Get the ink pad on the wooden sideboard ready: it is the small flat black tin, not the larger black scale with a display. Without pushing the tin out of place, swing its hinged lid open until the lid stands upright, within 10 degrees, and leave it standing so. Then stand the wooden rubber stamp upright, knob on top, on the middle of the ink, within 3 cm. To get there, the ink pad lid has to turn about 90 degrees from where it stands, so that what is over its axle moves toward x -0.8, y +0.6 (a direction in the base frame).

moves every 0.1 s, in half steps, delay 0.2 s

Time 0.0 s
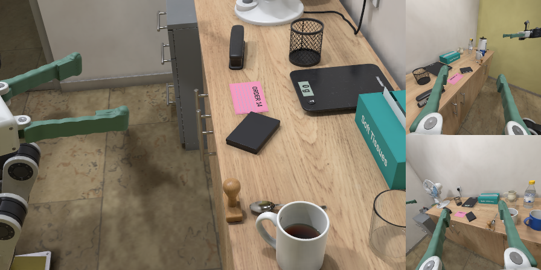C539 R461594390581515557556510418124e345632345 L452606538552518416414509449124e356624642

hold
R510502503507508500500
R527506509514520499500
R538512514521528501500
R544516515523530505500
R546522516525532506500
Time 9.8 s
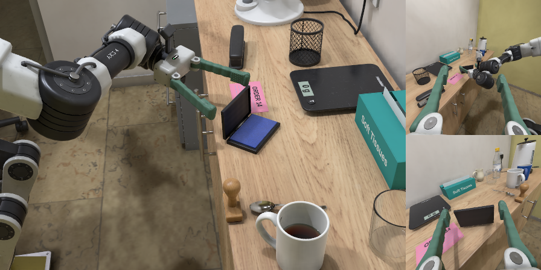C539 R506652467580526446445500417124e435619420 L452606538552518416414509449124e356624642

R477484407511490523460
R483492398513490522460
R486498393513492522460
R486502396510492522460e421552426
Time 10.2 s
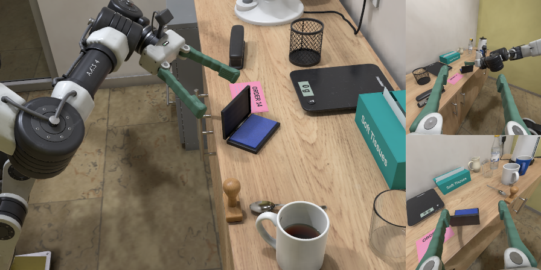C539 R501646455576546455450499414122e429625400 L452606538552518416414509449124e356624642

R489504402508492521472e419552448
R491506410509492520500e421556475
R495508415509492520500
R497510416507492519500
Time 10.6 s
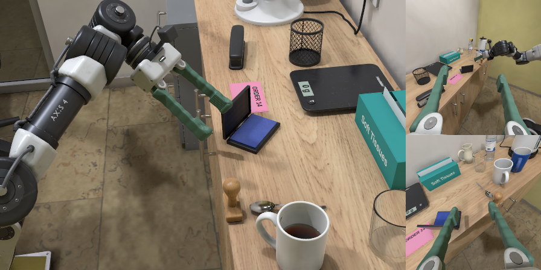C539 R498645433570563465456499410070e412637385 L452606538552518416414509449124e356624642

R500514423508494517500
R502518431508494514500
R503516453504496509500
R503510480500500504500
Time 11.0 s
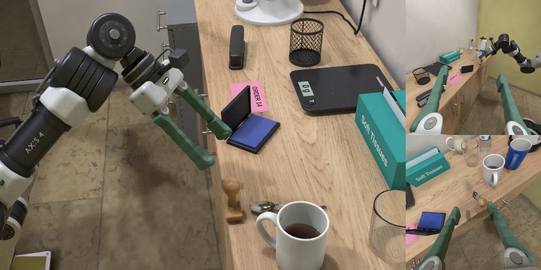C539 R497647415562575475462500407070e397650391 L452606538552518416414509449124e356624642

hold
hold
hold
hold
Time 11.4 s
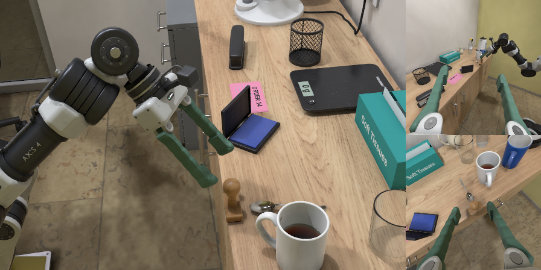C539 R498649409559578477464500407070e395653396 L452606538552518416414509449124e356624642

hold
hold
hold
R511518497
R523536493
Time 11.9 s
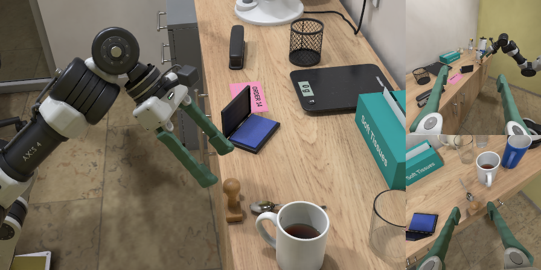C539 R498649409559578477464500407070e395653395 L452606538552518416414509449124e356624642

R530548490
R528550489500500500490
R522542490
R516530493
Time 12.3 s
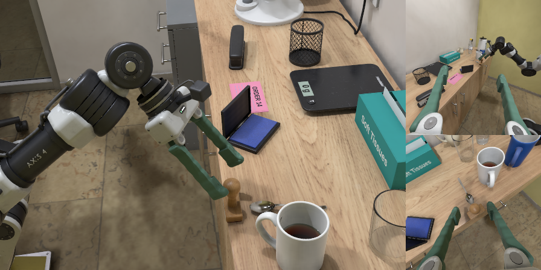C539 R503657407558578477463500407070e395652394 L452606538552518416415509449124e356624642

R509516496
hold
hold
R500498500500498500460
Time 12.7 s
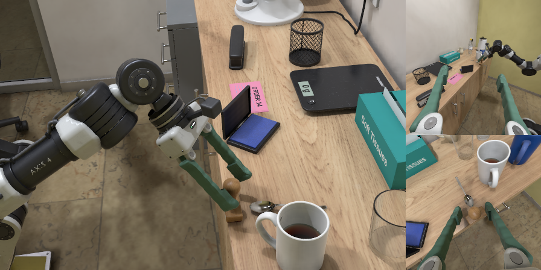C539 R506662406558578477463500407060e394652392 L452606538552518416415509449124e356624642

R500500500500498500460
R500500500500500500463
hold
hold
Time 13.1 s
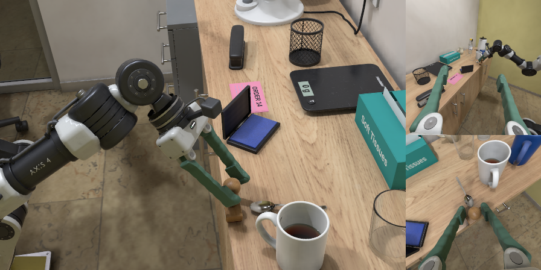C539 R506662406559578477464500407033e394652392 L452606538552518416414509449124e356624642

hold
R501496503
R503478514
R508460526
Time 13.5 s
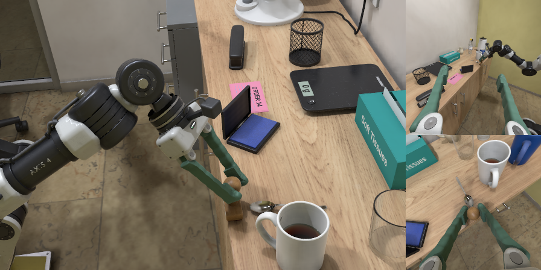C539 R506662406558578477464500407023e394652392 L452606538552518416414509449124e356624642

R515454549500500500504
R521460569500498500500
R527468579500498500500
R529476583502496501500
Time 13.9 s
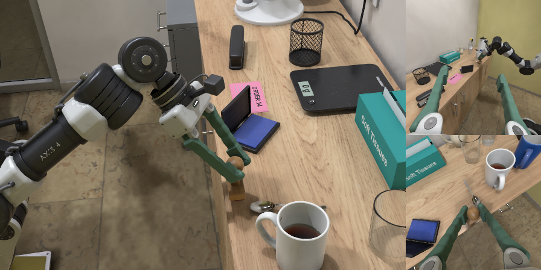C539 R508655414559578477464500407023e400650395 L452606538552518416415509449124e356624642

R529482588
R527484589500496500500
R527488589
R529494588501496498500
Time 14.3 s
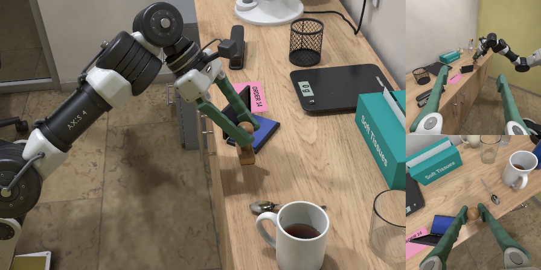C539 R514650432559578478466499406023e411644401 L452606538552518416415509449124e356624642

R529504588503496499500
R526514584502496501500
R520526566
R512536542501498498500
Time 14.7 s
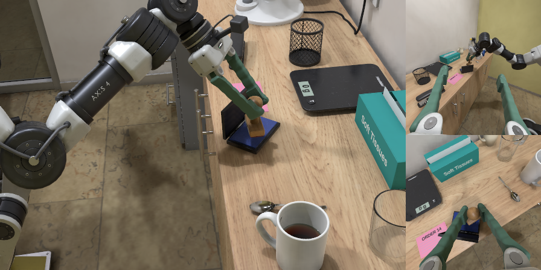C539 R520650450559578479468500405023e420638410 L452606538552518416415509449124e356624642

R506526518
R502510504
R500500500
hold
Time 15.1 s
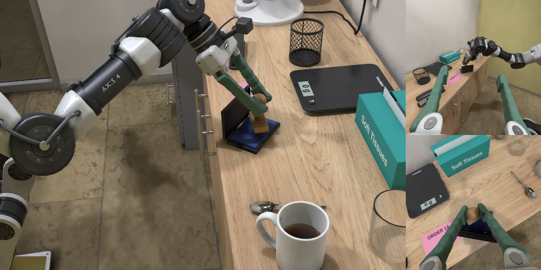C539 R522655458560578480469500405023e423635414 L452606538552518416415509449124e356624642

hold
hold
R499498497
hold
hold
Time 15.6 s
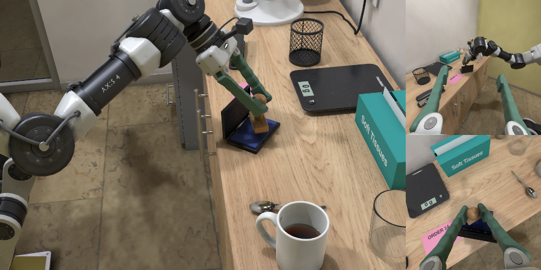C539 R522655458560578480469500405023e423635414 L452606538552518416414509449124e356624642

hold
R501510498
R501518498
R500520500
R500514500
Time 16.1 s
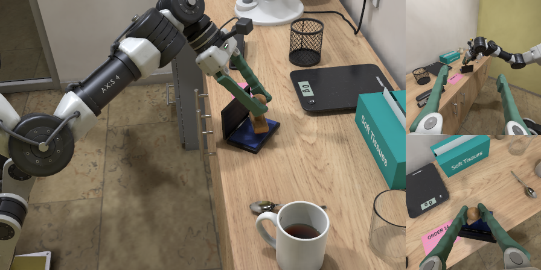C539 R522656458560578480469500405023e423635414 L452606538552518416414509449124e356624642

R500508500
hold
hold
hold
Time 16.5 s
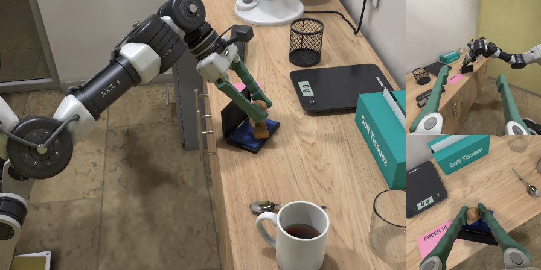C539 R522659458560578480469500405023e422636413 L452606538552518416414509449124e356624642

hold
hold
R499500502
hold
hold
hold
R500500500500500500532
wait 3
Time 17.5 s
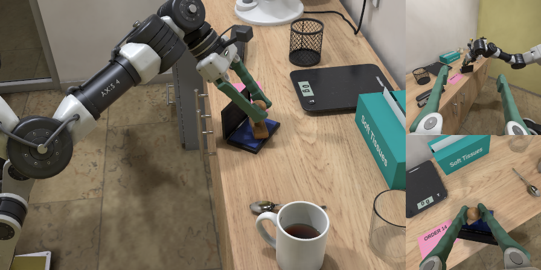C539 R522659458560578480469500405023e422636413 L452606538552518416414509449124e356624642

hold
hold
hold
hold
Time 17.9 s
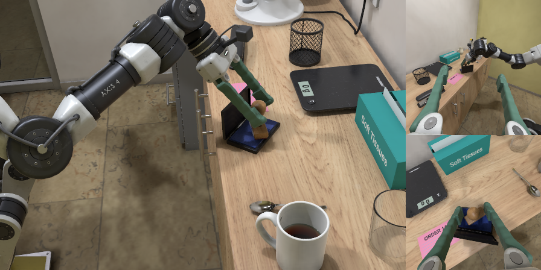C539 R522659458560578480469500405055e422636413 L452606538552518416414509449124e356624642

R492488502
R480464506
R468440511
R459424513e504496512
R456418515499500502540e509490515
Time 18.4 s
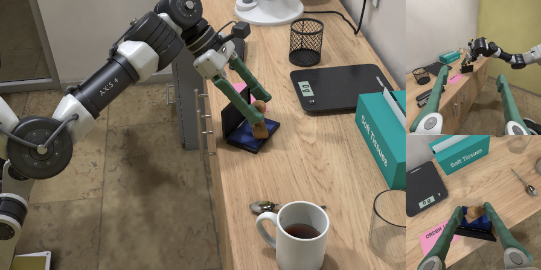C539 R520656459560578480469500405055e422636413 L452606538552518416414509449124e356624642

R456414515499500502540
R458418514500502500540
R466428514500502500540
R476450509499500502540
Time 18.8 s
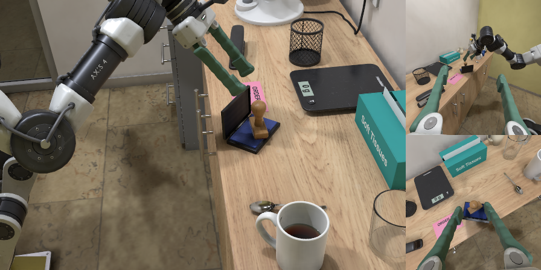C539 R511639461560578481469500405056e423635417 L452606538552518416414509449124e356624642

R490476505499500502540
R498494499499502502531
R501500498
R500502500500500500500
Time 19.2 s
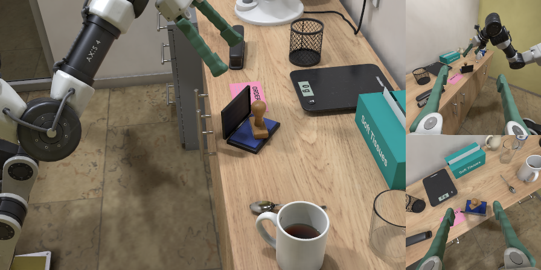C539 R506628464560578481469500405107e425633420 L452606538552518416414509449124e356624642

hold
R500500500
hold
hold
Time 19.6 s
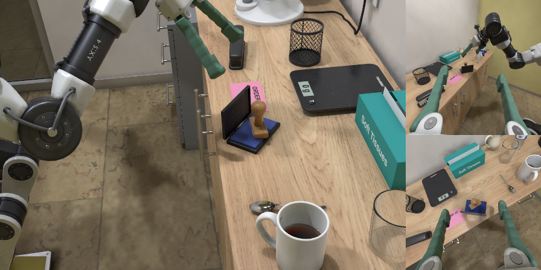C539 R506628464559578480469500405124e425632421 L452606538552518416414509449124e356624642

hold
hold
hold
hold
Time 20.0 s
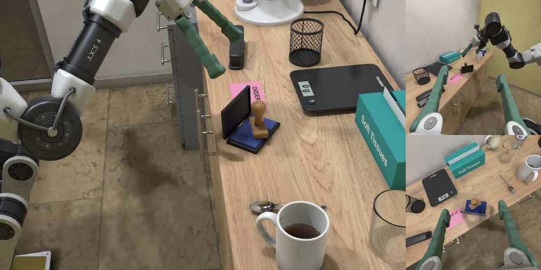C539 R506628463559578480469500405124e425632421 L452606538552518416414509449124e356624642

hold
hold
hold
hold
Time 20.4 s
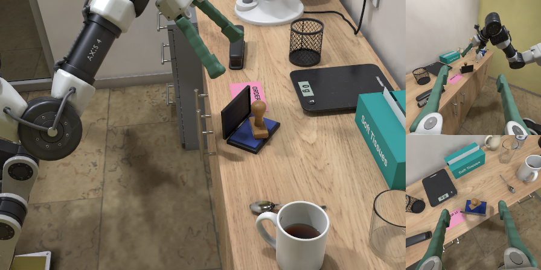C539 R506628463559578480469500405124e425632421 L452606538552518416414509449124e356624642

done
